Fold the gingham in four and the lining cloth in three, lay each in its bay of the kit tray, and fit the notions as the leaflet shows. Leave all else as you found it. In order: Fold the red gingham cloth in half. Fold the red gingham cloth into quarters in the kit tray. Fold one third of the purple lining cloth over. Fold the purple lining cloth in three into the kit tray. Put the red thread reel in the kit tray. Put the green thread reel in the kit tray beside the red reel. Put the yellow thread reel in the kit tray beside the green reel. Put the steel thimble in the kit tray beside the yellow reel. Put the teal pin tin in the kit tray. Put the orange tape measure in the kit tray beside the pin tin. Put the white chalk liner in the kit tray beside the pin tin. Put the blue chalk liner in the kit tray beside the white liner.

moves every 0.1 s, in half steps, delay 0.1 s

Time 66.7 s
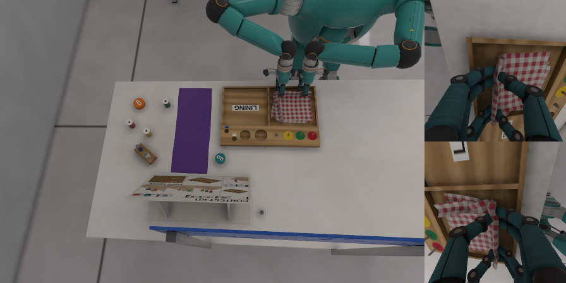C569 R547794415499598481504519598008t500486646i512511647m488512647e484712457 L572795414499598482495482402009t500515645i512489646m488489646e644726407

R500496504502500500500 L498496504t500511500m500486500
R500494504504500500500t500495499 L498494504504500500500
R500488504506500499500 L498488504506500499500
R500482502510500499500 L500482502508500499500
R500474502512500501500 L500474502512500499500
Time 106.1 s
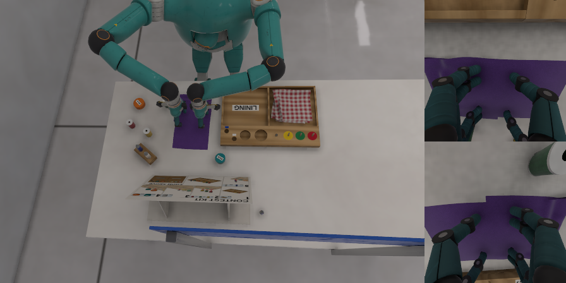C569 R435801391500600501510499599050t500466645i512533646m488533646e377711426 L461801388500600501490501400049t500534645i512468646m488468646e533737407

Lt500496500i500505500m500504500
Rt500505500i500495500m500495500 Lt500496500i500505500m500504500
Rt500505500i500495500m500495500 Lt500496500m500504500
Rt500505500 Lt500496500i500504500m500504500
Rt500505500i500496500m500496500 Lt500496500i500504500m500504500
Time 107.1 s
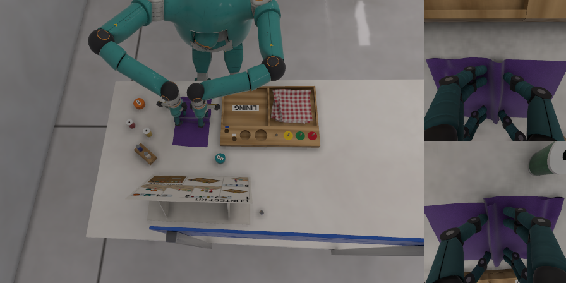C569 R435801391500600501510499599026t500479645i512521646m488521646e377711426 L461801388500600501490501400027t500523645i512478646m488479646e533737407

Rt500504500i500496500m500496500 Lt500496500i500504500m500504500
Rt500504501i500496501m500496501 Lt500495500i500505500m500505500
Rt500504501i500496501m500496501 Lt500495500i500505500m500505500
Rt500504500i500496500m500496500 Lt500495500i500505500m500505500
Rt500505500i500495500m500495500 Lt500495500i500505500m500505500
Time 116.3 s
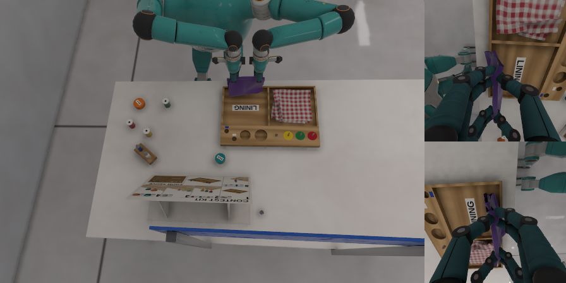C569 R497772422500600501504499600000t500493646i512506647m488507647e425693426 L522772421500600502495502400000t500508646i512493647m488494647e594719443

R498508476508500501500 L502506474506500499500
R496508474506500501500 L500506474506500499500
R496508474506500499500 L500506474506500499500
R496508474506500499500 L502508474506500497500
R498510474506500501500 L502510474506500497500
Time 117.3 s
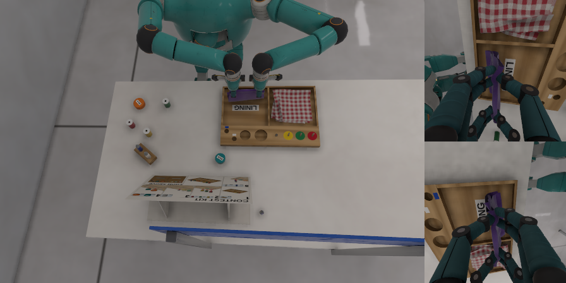C569 R496777409501599514504486599000t500493646i512506647m488507647e425704421 L522777408500599515495515401000t500508646i512493647m488494647e588724434

R498520480508500499500 L502518478506500499500
R496520480506500499500 L500520478508500499500
R496520480506500501500 L500520480508500499500
R498520480508500501500 L502520480508500499500
R500520480508500499500 L502520480508500497500
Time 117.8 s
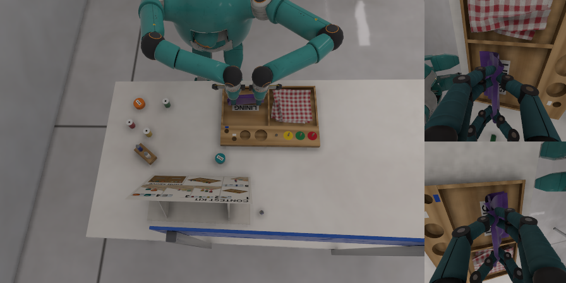C569 R496782404501598521504478598000t500493646i512506647m488507647e427710419 L522782402500598522495522403000t500508646i512493647m488494647e585727430

R498520480508500499500 L500520480506500497500
R496522480508500499500 L498520482506500499500
R496522482506500499500 L499520484508498499500
R497522484506500501500 L501522484508500499500e485506487
R497524486508500501500 L501524484506500499500
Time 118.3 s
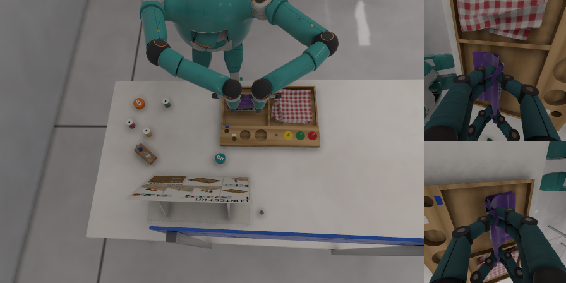C569 R496787399502596528504471596000t500493646i512506647m488507647e429718417 L521787398501596529496529404000t500508646i512493647m488494647e581731426

R499522484508500499500 L500522482506500499500
R499524484506500499500 L500524482508500499500
R498520482506500499500 L500520482508500499500
R498520480506500499500 L500518482506500499500
R496516480504500500500 L500514480504500500500
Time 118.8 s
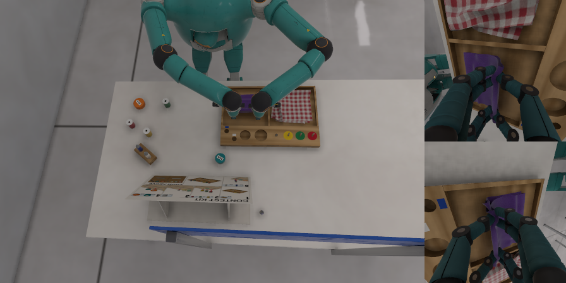C569 R496792394502594535504465594000t500493646i512506647m488507647e434725417 L521792393501593536496536407000t500508646i512493647m488494647e576734423

R496512482504500502500 L500512482
R497508484 L501508486502500500500
R499508490 L501506490
R497504494500500500500
R498502498
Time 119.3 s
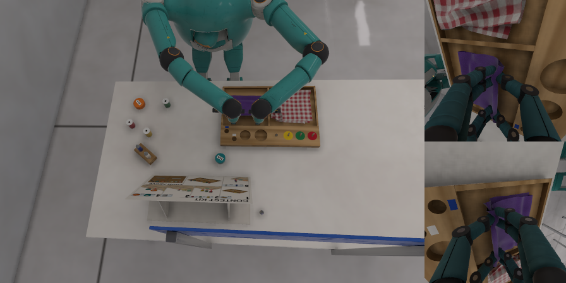C569 R495795391502593537504462593000t500493646i512506647m488507647e439730417 L521795389501593538496538408000t500508646i512493647m488494647e573736420

hold
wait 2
R500500496 L502498496
R499498490 L501496492
R499496490498500500500 L501496490498500498500
R499496492496500500500 L501496490496500498500
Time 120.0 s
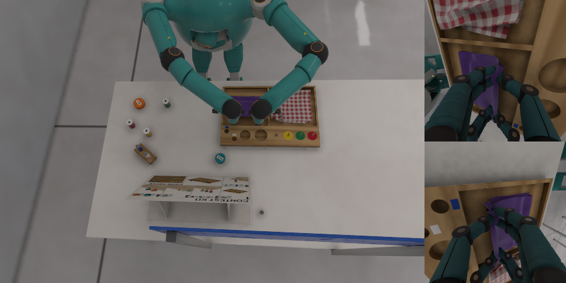C569 R495794389502593537504462593000t500493646i512506647m488507647e440730418 L521794388501593538496538407000t500508646i512493647m488494647e572736420

R497498494
hold
L500500500
hold
R498500498t500509496i500494497 Lm500507497
R500500498496500500500t500501498i500501498m500500498 L500498498496500500500t500498498i500500498m500499499
R500500496492500501500t500486500i500514500m500514500 L502498496492500501500t500513500i500486500m500485500
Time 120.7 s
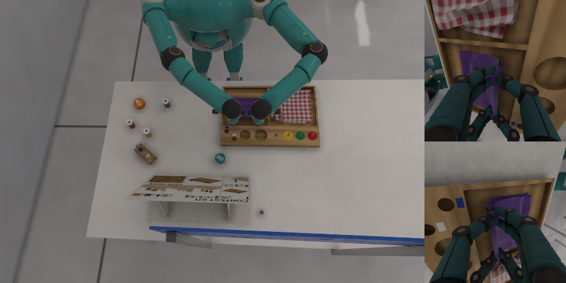C569 R495794388502593536504464593000t500493646i512506647m488507647e440730418 L521794387502593536496536407000t500508646i512493647m488494647e572735420

R499498494490500501500t500476500i500523500m500523500 L502498496490500501500t500523500i500477500m500477500
R500498496490500501500t500477500i500522500m500522500 L499496494490500501500t500523500i500478500m500478500
R499496494488500501500i500514500 L499494492488500501500
R499492492488500499500 L499492492488500501500
R499486494488500499500t500498500 L499488492486500501500
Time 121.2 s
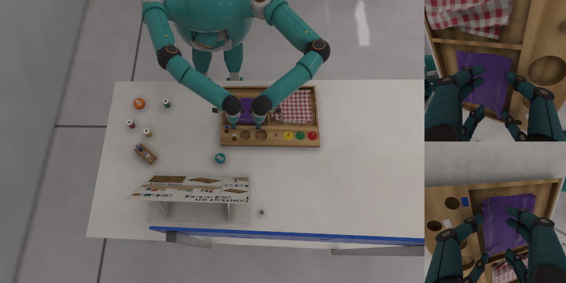C569 R495793387501596527504473596042t500470645i512528647m488529647e437726417 L521793385501596527496527404042t500530646i512471647m488472647e574734421

R499480494486500501500 L499484492486500501500
R499472494484500501500 L501476494484500501500
R499466494482500502500 L502466496482500502500
R498456496482500500500 L504454498482500500500
R492448499482500500500 L508444499482500500500
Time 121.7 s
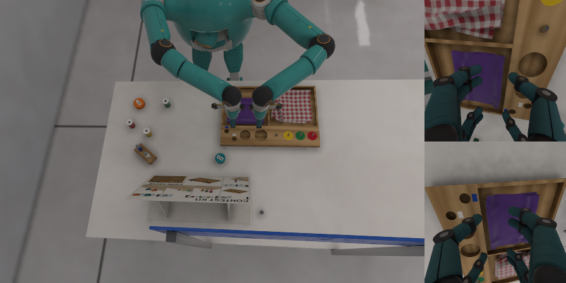C569 R495787385500599513504487599046t500468645i512530647m488531646e433718418 L521787383500599513495513401046t500532645i512469647m488469647e578730424

R490440501484500501500 L508438501484500501500
R488436501488500501500 L510434499488500501500
R488438501492500501500 L514440499494500501500
R488446499 L512448501
R490460499 L510460501
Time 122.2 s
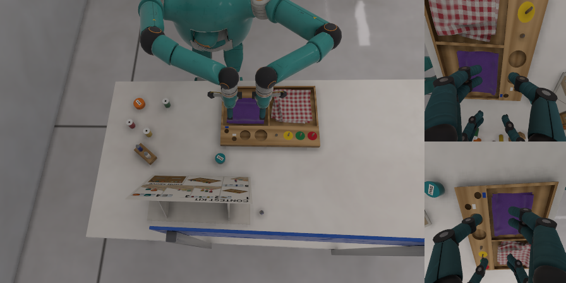C569 R492771384500600500504500600046t500468645i512530647m488531646e427705421 L524771383500600500495500400046t500532645i512469647m488469647e582723429

R494474501 L506474499
R496486500 L502488500
hold
hold
hold
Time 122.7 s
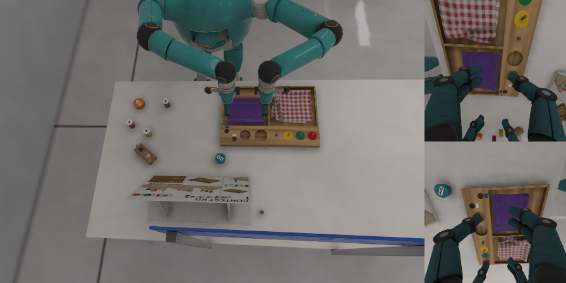C569 R490764384500600500504500600046t500468645i512530647m488531646e426702422 L525764383500600500495500400046t500532645i512469647m488469647e582721429

B501501500
B503504500
B507509500
L504502498 B511514500
B514519500
B517523500
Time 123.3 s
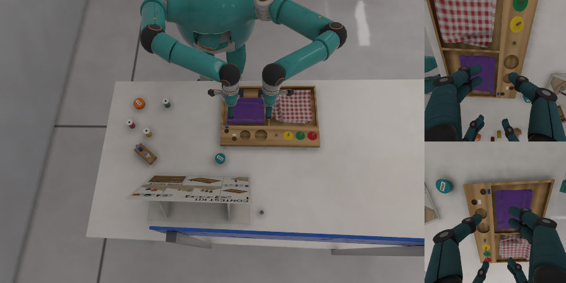C569 R495765381500600500504500600046t500468645i512530647m488531646e429702419 L530764379500600500495500400046t500532645i512469647m488469647e585721426

B520527501
B522530501
B525532500
B526534500
B527535500
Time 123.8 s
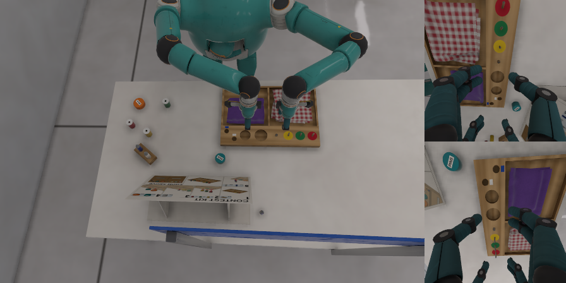C569 R510765368500600500504500600046t500468645i512530647m488531646e444702406 L545764366500600500496500400046t500532645i512469647m488469647e600721414

B527536501
B527536501
B527536500
B526535500
B525533500
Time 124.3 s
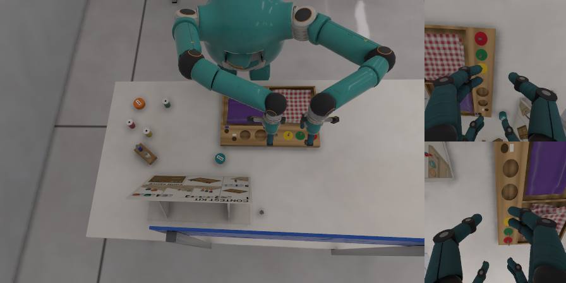C569 R530765352500600500504500600046t500468645i512530647m488531646e463702391 L565764350500600500496500400046t500532645i512469647m488469647e619721399

B523530501
B521528501
B518524500
B515520500
B512515500
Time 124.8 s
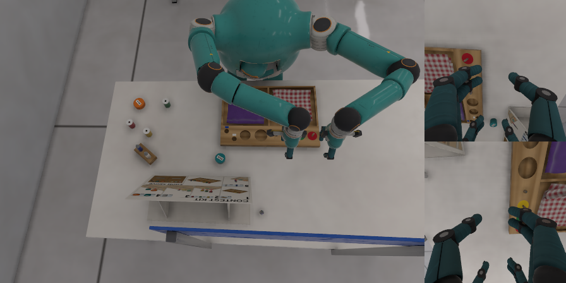C569 R545765339500600500504500600046t500468645i512530647m488531646e479702378 L580764338500600500496500400046t500532645i512469647m488469647e635721386

B509511500
B505506500
hold
hold
R475498510t500498500i500503500m500502500 L504498504
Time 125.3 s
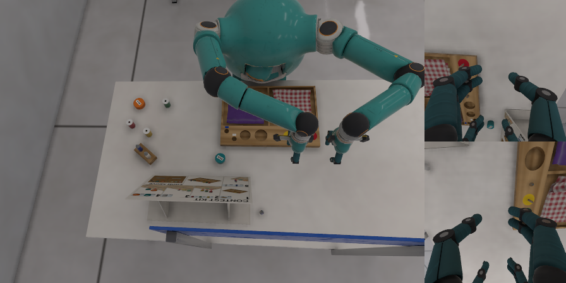C569 R549765336500600500504500600046t500468645i512530647m488531646e484702373 L584764335500600500496500400046t500532645i512469647m488469647e640721382

R453498516 L514498503500502500500
R432498520i500502500 L522500504
R416498524 L529500505500502500500
R410498528 L529498507500502500500
R411498532 L527498508500504500500
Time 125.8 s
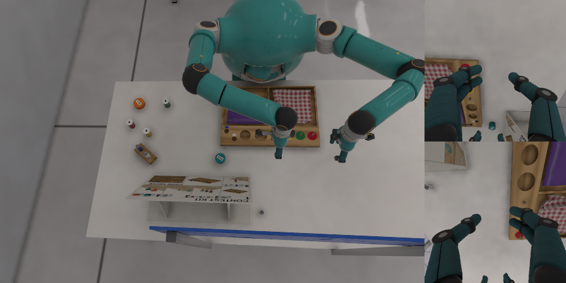C569 R532764341500600499504501600049t500466645i512533647m488532646e468698374 L589764336499600500494500400046t500532645i512469647m488469647e643721385

R411498532 L527498506
R410498528e416488530 L526498504500502498500
R412500526 L524500504500504498500
R410502526 L527500506
R410502526 L527500506500502500500
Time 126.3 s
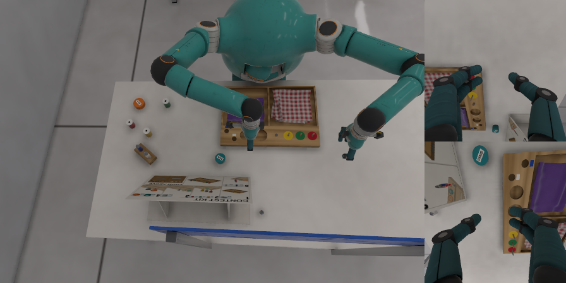C569 R508764349500600499504501600049t500466645i512533647m488533646e443695381 L596764338500600500491500400046t500532645i512469647m488469647e647720389

R410500526 L525500506500502500500
R410498526 L525500506500504500500
R410498526e429508557 L523498506
R410498526 L523498506500502500500
R410498526 L523500506500502500500
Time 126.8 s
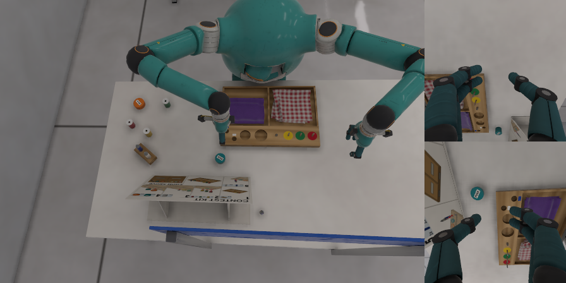C569 R483764356500600499504501600049t500466645i512533647m488533646e421697394 L603764339500600500489500401046t500532645i512469647m488469647e651720394

R410500524 L522500504500504500500
R410500524 L520500504
R410500524 L522500504500502498500
R410500524 L522500504500502498500
R410502524 L522500504500504500500
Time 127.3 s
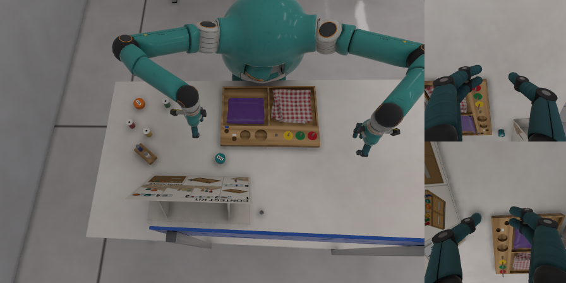C569 R458764363500600499504501600049t500466645i512533647m488533646e404705413 L609764341501600500486500401046t500532645i512469647m488469647e654720398

R408502522 L523500506
R408504522 L521500506500502500500
R410504524 L520500504500502500500
R408506526 L522500504500502500500
R408508526 L522500504500504500500
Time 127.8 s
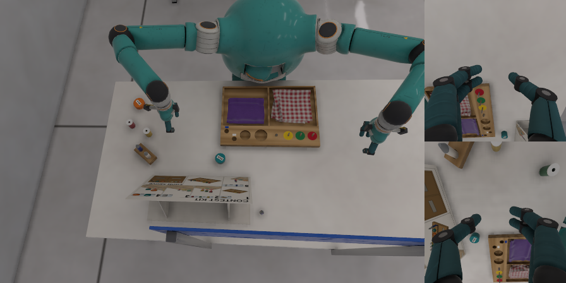C569 R432765370500600499504501600049t500466645i512533647m488533646e394713432 L615764342500600500484500401046t500532645i512469647m488469647e656720402

R408508524 L520498504
R410508522e492526549 L520498504500502500500
R408510522 L518500504500504500500
R410510522 L516502505
R410514522e499518534 L516500503500504500500
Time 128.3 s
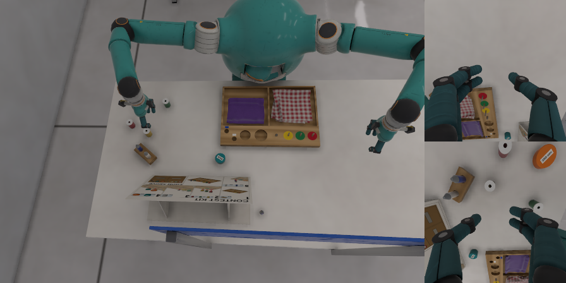C569 R407767376500600500504500600049t500466645i512533647m488533646e391720448 L621763343500600499481499402046t500532645i512469647m488469647e658719406

R414518522 L514500503e503492510
R418526522e500514524 L512500503500502498500
R423536519 L510500503
R437548516 L508502503
R455552512 L506498503
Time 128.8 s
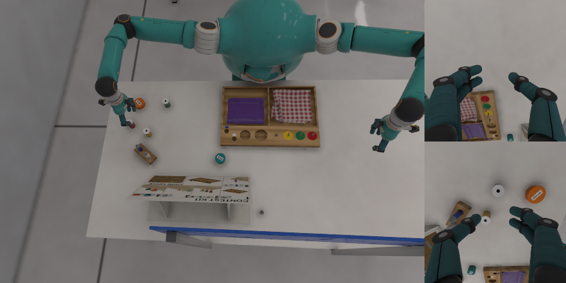C569 R384775382500600500504500600049t500466645i512533647m488533646e391724456 L624763344501600499479500402046t500532645i512469647m488469647e659718409

R469544509
R478528506 L502500500
R490514503e498508500
hold
hold
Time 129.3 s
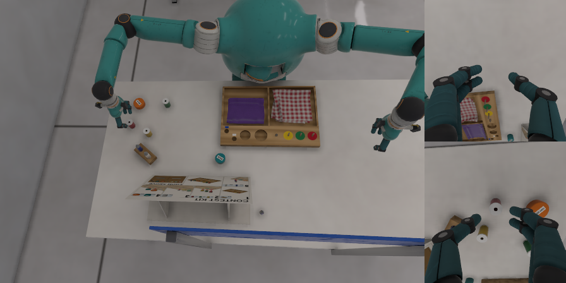C569 R378783384500600500504500600049t500466645i512533647m488533646e391725457 L625763344501600499479499402046t500532645i512469647m488469647e659718410

hold
hold
hold
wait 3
R502510500
R502524498
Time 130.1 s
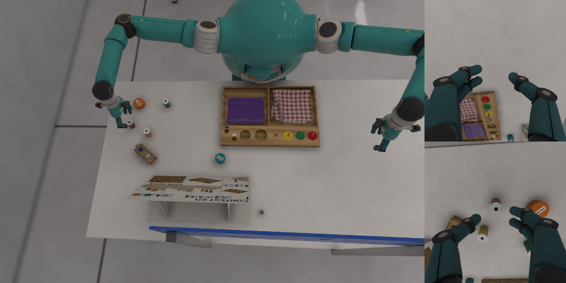C569 R378783384500600500504500600049t500466645i512533647m488533646e391726457 L625763344501600499479500402046t500532645i512469647m488469647e659718410

R500536498
R500540500
R502538500
R502532500
R500524500
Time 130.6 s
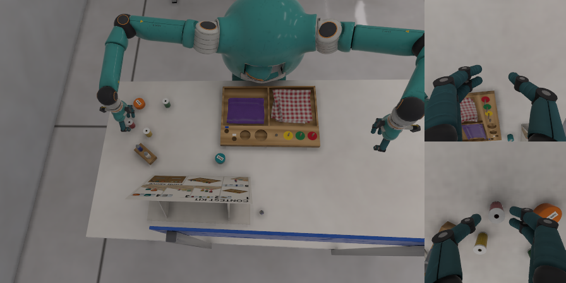C569 R378793383500600500504500600049t500466645i512533647m488533646e391725457 L625763344501600499479500402046t500532645i512469647m488469647e659718410

R498518500
hold
hold
hold
Rt500505500i500495500m500495500
hold
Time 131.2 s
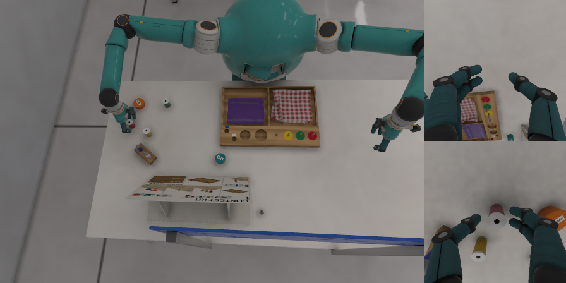C569 R378796383500600500504500600049t500466645i512533647m488532646e391725456 L625763344501600499479500402046t500532645i512469647m488469647e659718410

Rt500505500i500495500
Rt500505500i500495500m500495500
Rt500505500i500495500m500495500
Rt500505500i500495500
Rt500505500i500495500m500495500
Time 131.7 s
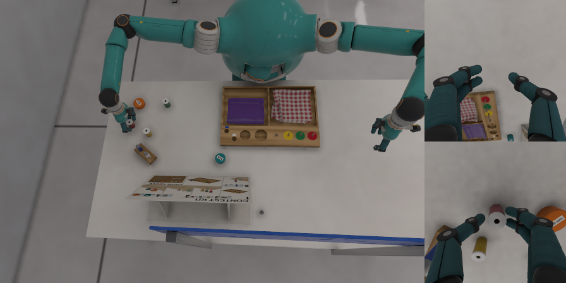C569 R378796383500600500504500600033t500474645i512525647m488525646e391725456 L625763344501600499479500402046t500532645i512469647m488469647e659718410

Rt500505500i500495500m500495500
Rt500505500i500495500
Rt500505500i500495500m500495500
Rt500499500i500500499m500496500
Ri500500499m500495500
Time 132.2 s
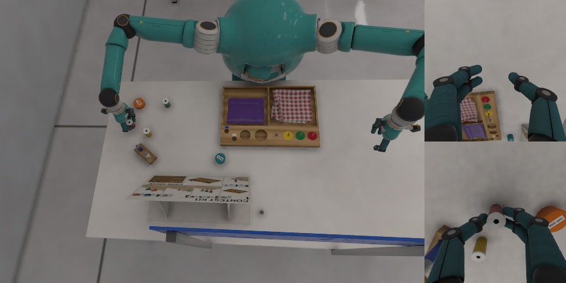C569 R378796383500600500504500600023t500480646i512520647m488519647e391725456 L625763344501600499479500402046t500532645i512469647m488469647e659718410

Rt500504499i500497499m500499500
Rt500510497i500493498m500497498
hold
Rt500510497i500492498m500495498
Ri500491498m500494498
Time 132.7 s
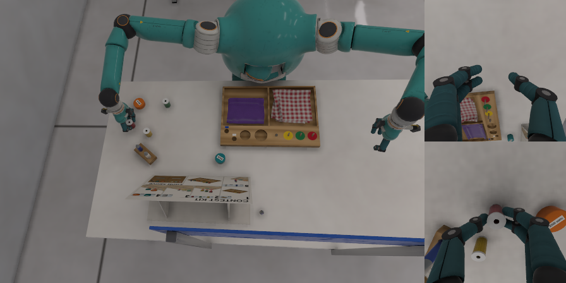C569 R378796383500600500504500600021t500481645i512520646m488518646e391725456 L625763344501600499479500402046t500532645i512469647m488469647e659718410

R500488500
R500466500e500506502
R504442498
R510424497 L500500500
R528422493t500510497i500491497
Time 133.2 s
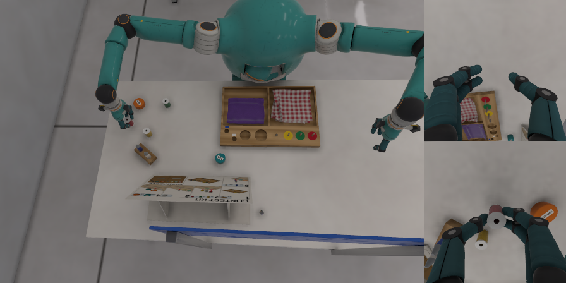C569 R378787383500600499504501600021t500481645i512520647m488518646e391725457 L625763344501600499479500402046t500532645i512469647m488469647e659718409

R549434488t500511496i500490497m500493498e499498488
R566448480t500512495i500489496m500492497
R578456477t500513495i500488496m500491497
R584466478
R588476478
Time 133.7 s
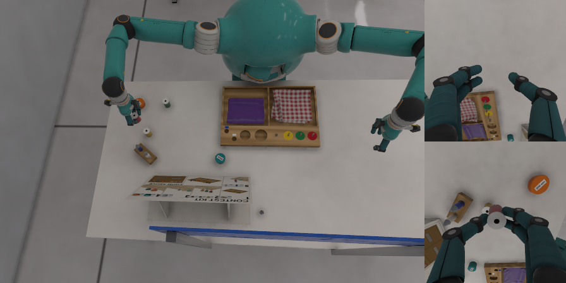C569 R395771379499600499504501600020t500481645i512519647m488518646e391723454 L625763344501600499479500402046t500532645i512469647m488469647e659718409

R590484478
R592488478
R590490478
R589490480
R589490480
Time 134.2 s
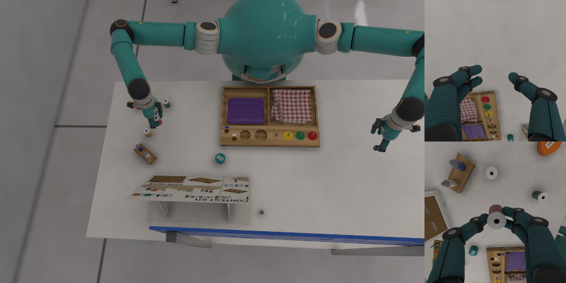C569 R420767373499600500504500600020t500482645i512519647m488518646e392718443 L625763344501600499479500402046t500532645i512469647m488469647e659718409

R591494480
R591496480e518466438
R591496480
R591494480
R591498484e534468435
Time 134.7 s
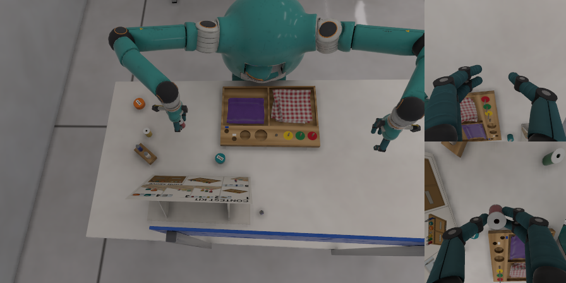C569 R445765368499600500504500600020t500482645i512519647m488518646e396710427 L625763344501600499479500402046t500532645i512469647m488469647e659717410

R589496484
R589494488
R591496490
R591498490e553468437
R591500490
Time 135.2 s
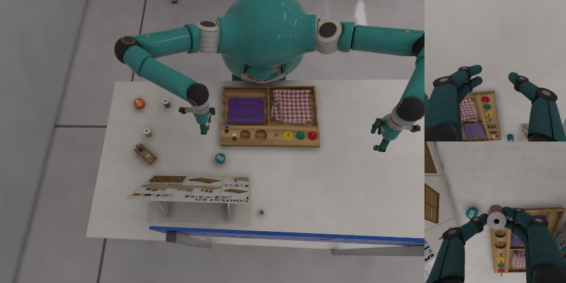C569 R470764364499600500504500600020t500482645i512519647m488518646e407702408 L625763344501600499479500402046t500532645i512469647m488469647e659718410

R592500492
R592500494e566478448
R594500493
R594502495t500512496i500487496m500492498
R594500497
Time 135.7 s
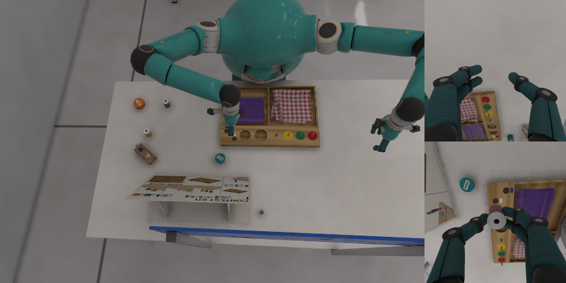C569 R496764362499600500504500600020t500482645i512519647m488517646e426695392 L625764344501600499479500402046t500532645i512469647m488469647e659718409

R592502500e579484461
R593504502
R593506502
R591506502
R590504500e583498480
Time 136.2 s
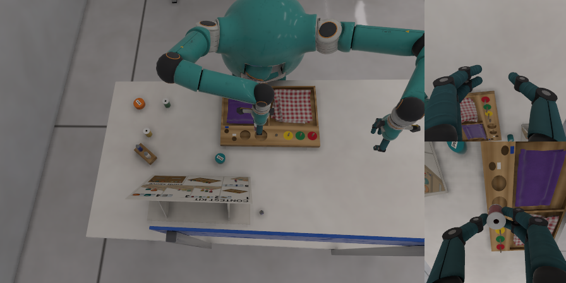C569 R522765363499600500504500600020t500481645i512519647m488517646e449692381 L625764344501600499479500402046t500532645i512469647m488469647e659718410

R592504500
R593504502
R593506502500500498500
R590508500
R590508498
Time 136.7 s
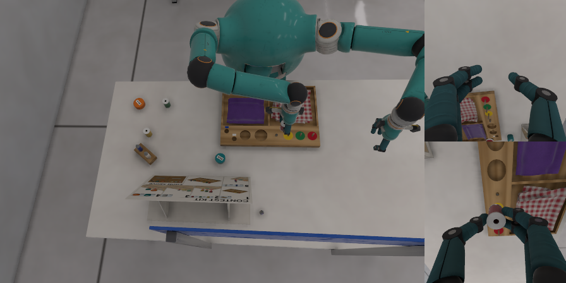C569 R547767363500600500504500600020t500481645i512519647m488517646e473693377 L625763344501600499479500402046t500532645i512469647m488469647e659718409

R590510498
R590516500
R580522501
R568530500e570526514
R554532501
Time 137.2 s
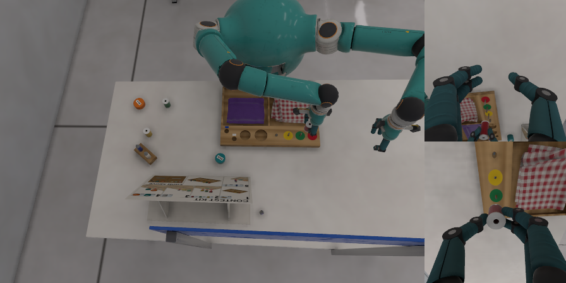C569 R571771363500600500504500600019t500481645i512519647m488517646e497700378 L625764344501600499479500402046t500532645i512469647m488469647e659718409

R540524502
R524514502
R510508499
hold
hold
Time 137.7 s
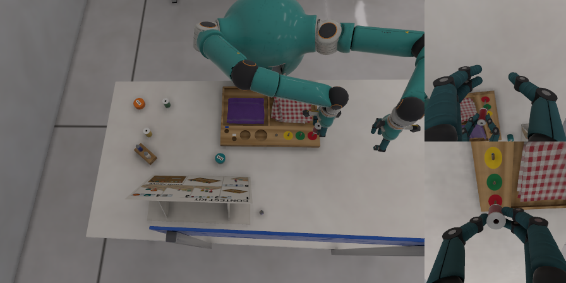C569 R578776363500600500504500600019t500481645i512519647m488517646e507705380 L625763344501600499479499402046t500532645i512469647m488469647e659719409

hold
R498506500
R496514500
R496520500
R498520500
R498518500
